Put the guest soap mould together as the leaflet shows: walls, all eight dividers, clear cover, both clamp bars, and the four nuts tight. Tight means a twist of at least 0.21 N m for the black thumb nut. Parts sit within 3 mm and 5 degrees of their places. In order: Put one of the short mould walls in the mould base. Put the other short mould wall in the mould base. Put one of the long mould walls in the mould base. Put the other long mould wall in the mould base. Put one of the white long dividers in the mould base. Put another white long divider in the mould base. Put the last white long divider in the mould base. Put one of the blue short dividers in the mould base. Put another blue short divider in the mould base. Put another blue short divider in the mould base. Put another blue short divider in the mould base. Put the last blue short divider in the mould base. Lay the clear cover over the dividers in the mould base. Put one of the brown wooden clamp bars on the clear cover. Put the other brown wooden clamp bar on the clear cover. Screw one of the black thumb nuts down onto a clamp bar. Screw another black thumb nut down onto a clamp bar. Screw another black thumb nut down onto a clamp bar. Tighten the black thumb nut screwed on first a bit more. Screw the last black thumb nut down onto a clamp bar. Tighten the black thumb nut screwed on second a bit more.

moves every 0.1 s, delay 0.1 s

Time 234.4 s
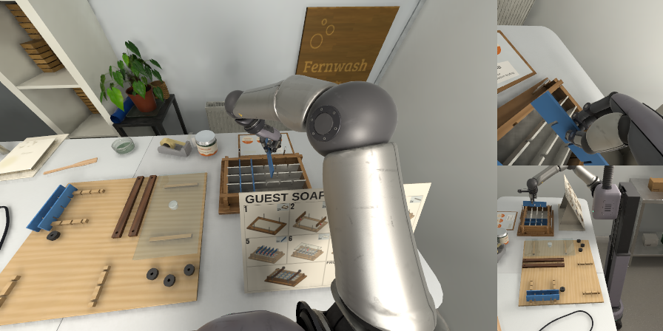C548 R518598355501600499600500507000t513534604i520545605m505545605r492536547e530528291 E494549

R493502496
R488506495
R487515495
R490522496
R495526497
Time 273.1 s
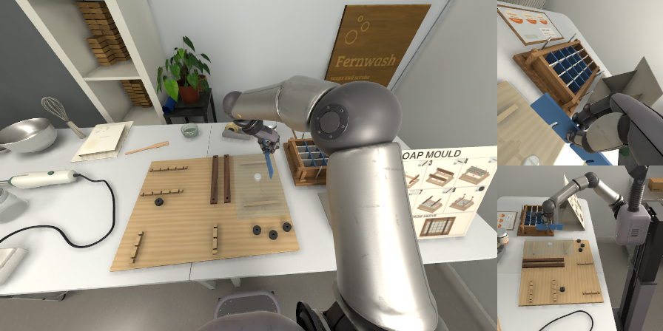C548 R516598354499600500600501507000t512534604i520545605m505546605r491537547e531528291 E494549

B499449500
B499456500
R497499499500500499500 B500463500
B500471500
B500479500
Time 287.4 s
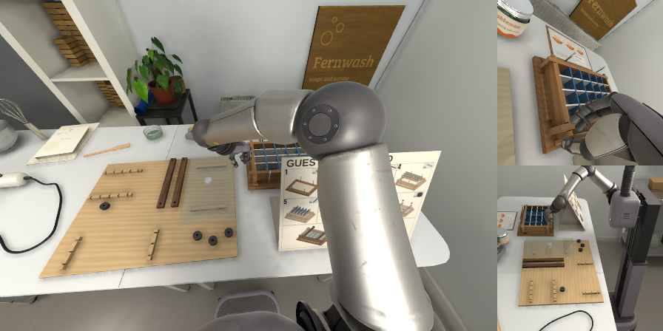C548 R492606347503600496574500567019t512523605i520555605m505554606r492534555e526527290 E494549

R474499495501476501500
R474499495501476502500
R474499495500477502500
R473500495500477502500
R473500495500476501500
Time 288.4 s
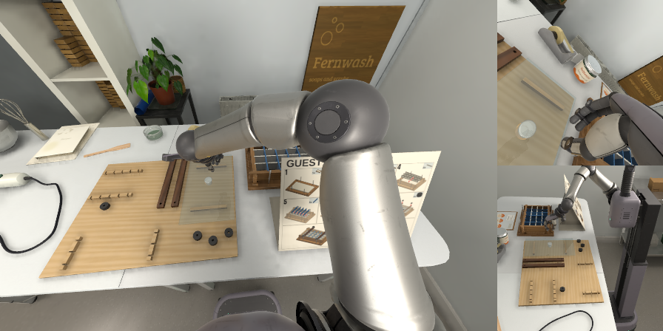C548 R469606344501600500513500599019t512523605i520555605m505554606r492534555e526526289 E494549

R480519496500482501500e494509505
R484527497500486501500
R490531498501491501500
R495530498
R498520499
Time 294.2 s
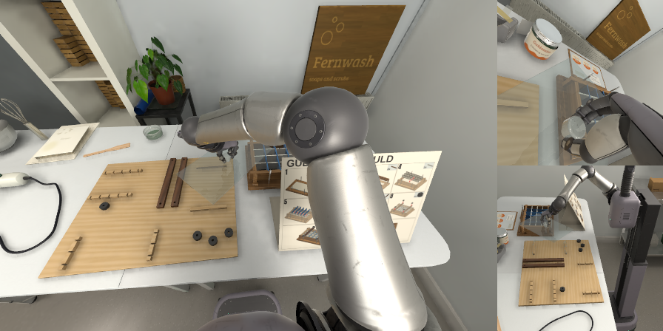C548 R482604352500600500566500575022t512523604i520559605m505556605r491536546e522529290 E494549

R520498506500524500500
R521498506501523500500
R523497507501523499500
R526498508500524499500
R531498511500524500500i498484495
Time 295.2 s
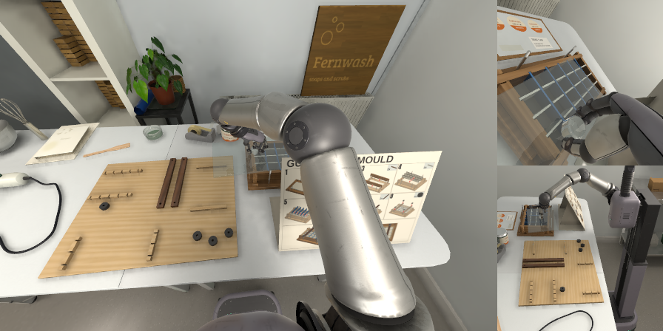C548 R508604362500600500599500516022t512523604i519559605m505556605r491536546e526537297 E494549

R549497516
R538497513
R521497507500500500500
R509497502
hold
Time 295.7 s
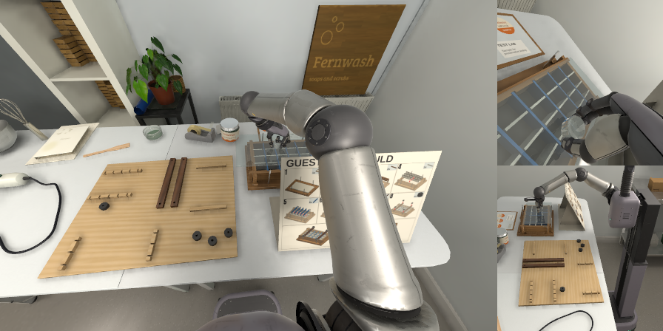C548 R527604369500600500600500507022t512523604i519559605m505556605r491536546e534539300 E494549

hold
hold
hold
hold
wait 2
B503497500
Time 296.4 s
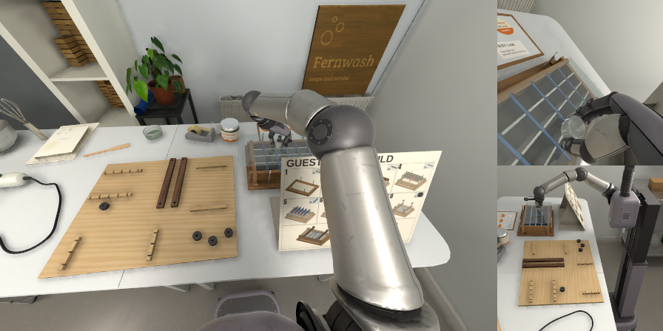C548 R528604369500600500600500507022t512523604i519559605m505556605r491536546e535539300 E494549

B512488500
B523476500
B531466500
B533464500
B529470500
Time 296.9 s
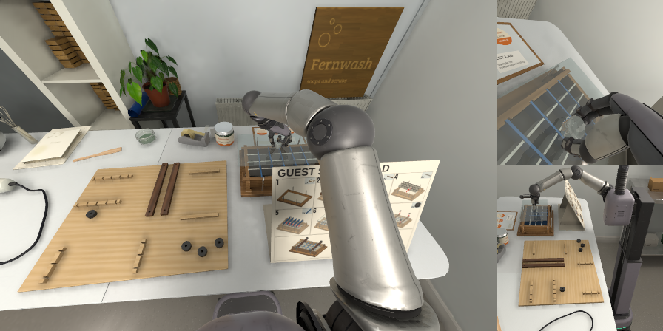C548 R528604369501600500600499507022t512523604i519559605m505556605r491536546e534539298 E494549

B519481500
hold
hold
hold
hold
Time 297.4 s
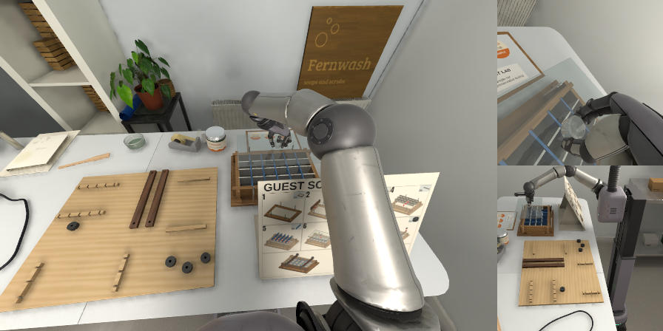C548 R528604368501600500600499507022t512523604i519559605m505556605r491536546e535538300 E494549

hold
hold
hold
hold
Rt503526490m500489496
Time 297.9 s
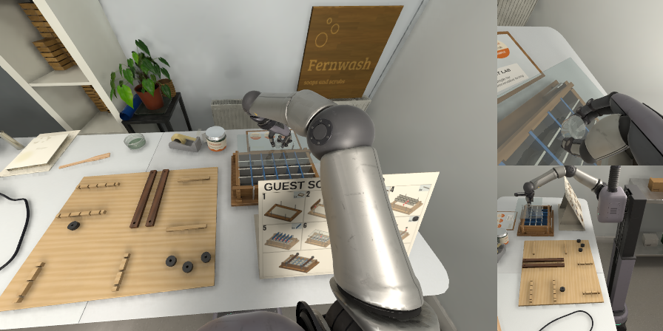C548 R528604369500600500600500507022t512523604i519559605m505556605r491536546e535539300 E494549

hold
hold
R500498490
R500497481
R501500471
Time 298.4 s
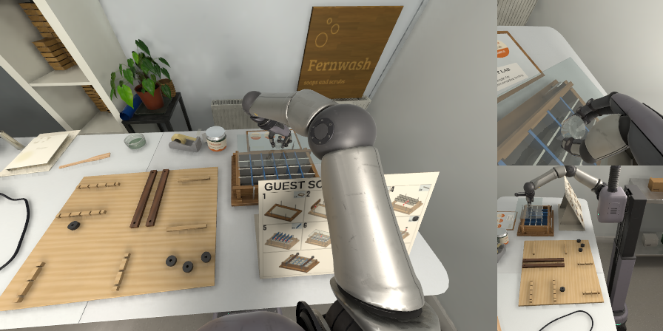C548 R528604368500600500600500507022t512523604i519559605m505556605r491536546e535539299 E494549

R501503468
R501510476
R500514487
R500512495
R499506498
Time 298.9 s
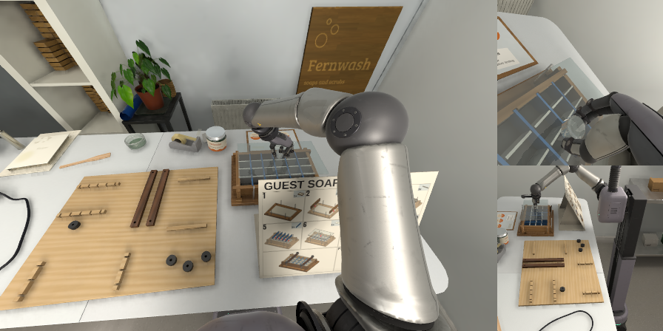C548 R529608359500600500600500507022t512523604i519559605m505556605r491536546e539532296 E494549

hold
hold
hold
R495505493503500500500
R492512488506500500500
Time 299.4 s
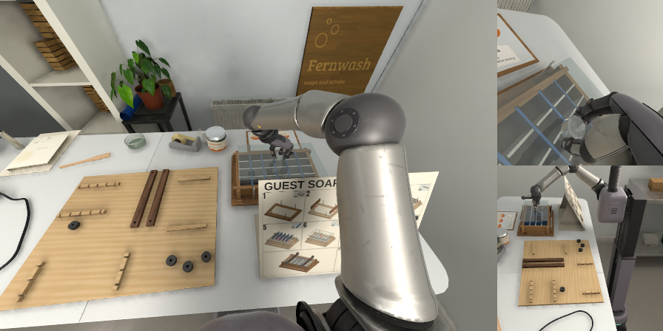C548 R529610359500600500600500507022t512523604i519559605m505556605r491536546e539533296 E494549

R492516487506500500500
R495513491
R498508495
R499503498
hold
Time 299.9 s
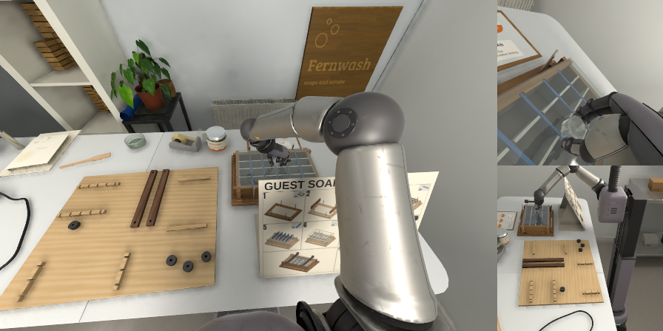C548 R527616355500600506600499507022t512523604i519559605m505556605r491536546e538533296 E494549

hold
hold
R499499498501500499500
R499501499
R499503499
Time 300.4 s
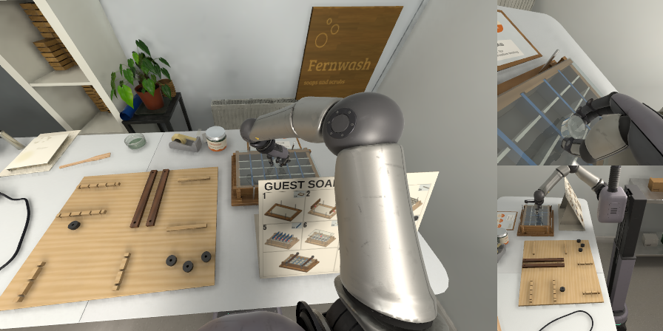C548 R527616355501600506600499507022t512523604i519559605m505556605r491536546e538533296 E494549

R499503499
hold
hold
R500500498
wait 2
R499498499
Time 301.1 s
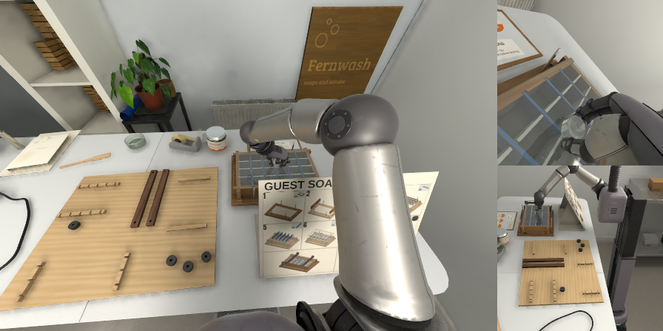C548 R527617356501600506600498507022t512523604i519558605m505556605r491536546e538533297 E494549

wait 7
R500500499t502519494i499488496m499492497
R500502498t501506499i500496499m500498499
Rt500499500i500501500m500501500
R500499498t500498500i500503500m501503500
R500488499t500497500i499504500m500504500
R499474499t500495500i499504500m500505500
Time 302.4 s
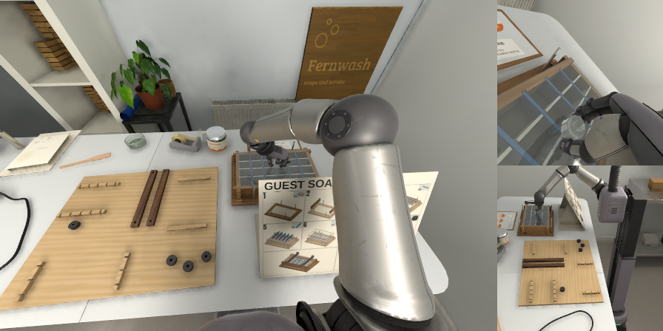C548 R527618356501600506600499507026t513521604i520560605m505557605r491536546e538534297 E494549

R499465499t500491500i500506500m500507500r500499504
R499465498t500494500i500503500r500499505
R500476498r500500506
Rr500499505
R499496500
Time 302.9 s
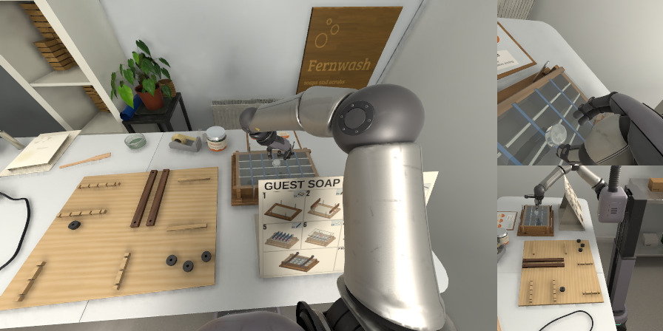C548 R527606356501600506600499507040t512513605i519566605m505565605r491535551e539529294 E494549

Rr501499503
Ri501500500
hold
hold
B498504500
B491514500
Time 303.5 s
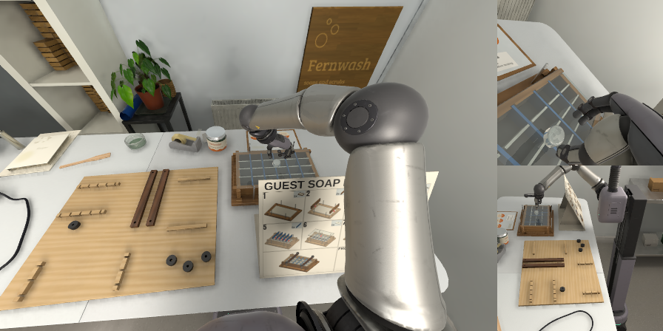C548 R527605356501600506600499507040t512513604i520566605m505565605r492534555e540529293 E494549

B483527500
B475539500
B472545500
B471545500
B476539500
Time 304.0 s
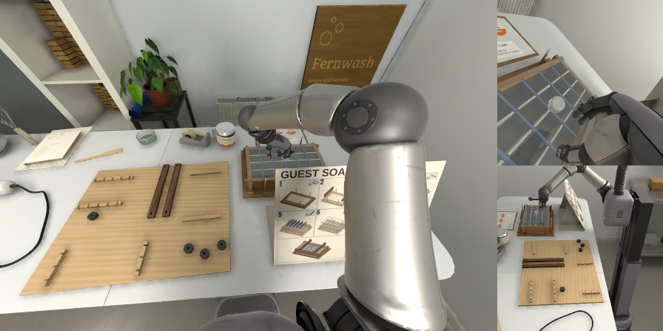C548 R526605355501600506600498507040t512513604i520566605m505565605r492534556e539528293 E494549

B483527500
B493513500
B498507500
B501514500
B501527500
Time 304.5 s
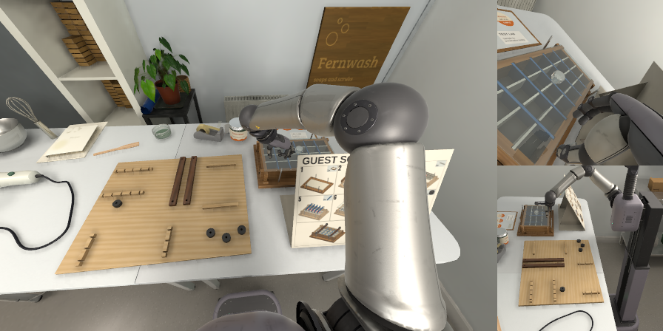C548 R527605356501600507600498507040t512513604i520566605m505565605r492534556e540529294 E494549

B500539500
B500549501
B500557501
B500563500
B500567500
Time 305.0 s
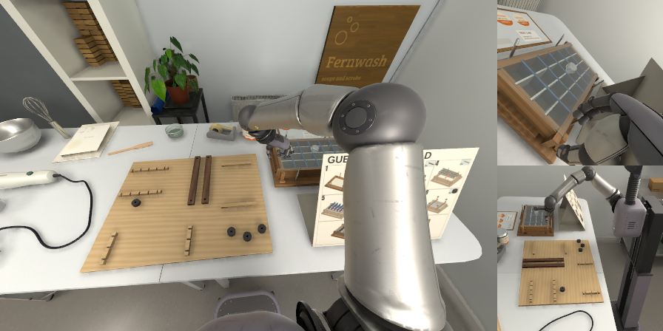C548 R526605356501600506600498507040t512513604i520566605m505565605r492534556e539529294 E494549

B500570500
B500571501
B500570501
B500566501
B500559500
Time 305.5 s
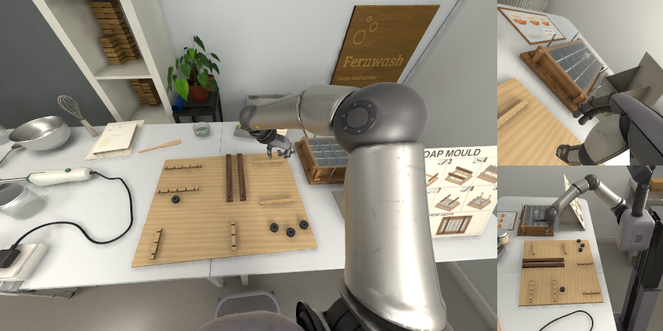C548 R527605356501600506600498507040t512513604i520566605m505565605r492534556e540529293 E494549

B500552500
B501543500
B500533500
B500521500
B500510500
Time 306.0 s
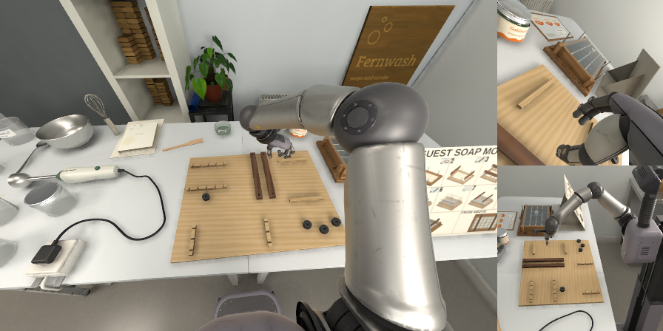C548 R527605356501600506600498507040t512513604i520566605m505565605r492534556e541529293 E494549

hold
hold
hold
hold
hold
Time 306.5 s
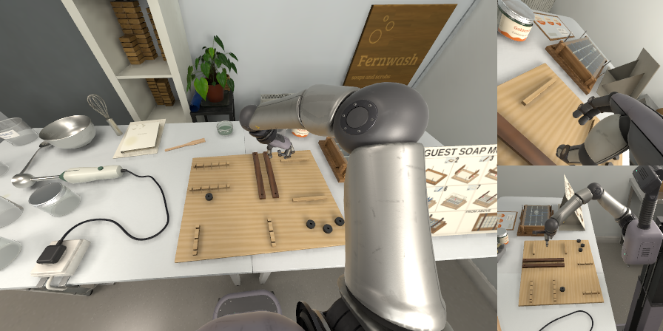C548 R527605356501600506600499507040t512513604i520566605m505565605r492534556e539529293 E494549

R495503505497499500500
R493508511494497501500
R492520511494497501500
R494530507496498500500
R497537502
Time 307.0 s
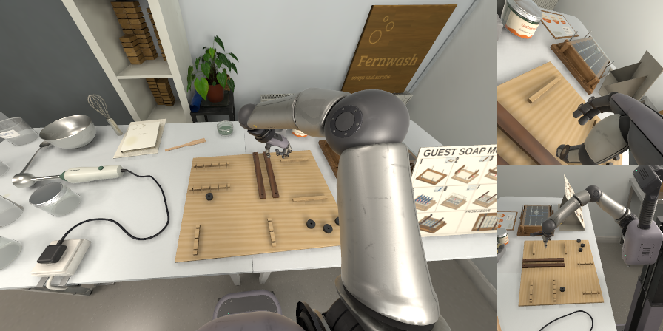C548 R525608358500600501600500509040t512513604i520566605m505565605r492534556e538533296 E494549

R499538500
R500535499
R500529499
R500518499
R499508499
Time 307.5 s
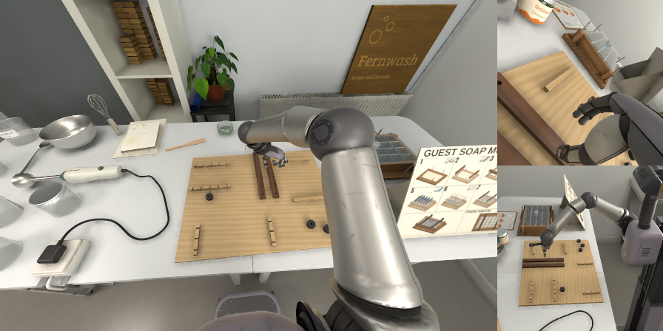C548 R525623359501600500600499510040t512513604i520566605m505565605r492534556e536541301 E494549

hold
hold
hold
R497509501t500503500i499498500m500499500
R495518503t501512498i499494499m500495499r500500498
R495525503t500505500i500498500m500498500r499500500
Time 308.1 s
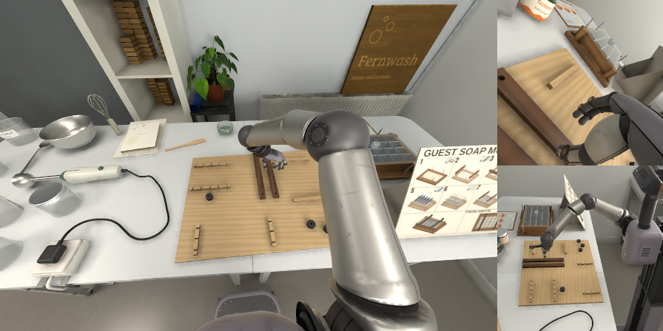C548 R525626359501600500600499510040t512513605i520566605m505565605r492534556e535542302 E494549

R497523502t501514497i500493499m500493499r500500498
R499515500t500496501i500501501m500500501r500500501
hold
hold
Ri500501500
